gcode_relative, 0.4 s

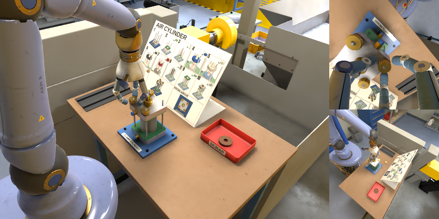R 403 100 163, 0 0 -100, -12 99 0, 36, tips 0 -26 147, 23 13 146, -22 13 147. Base. Camera 1 -407 646, 57 52 -64, 69 -72 3

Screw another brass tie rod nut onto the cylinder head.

G91 G1 X-0.7 Y-0.4 Z-0.1 A0.0 B0.0 C0.8 S29.3
M100 (thumb) 0.0 4.3 0.8
M100 (index) -3.4 -1.5 -0.1
M100 (middle) 4.3 -3.4 -0.5
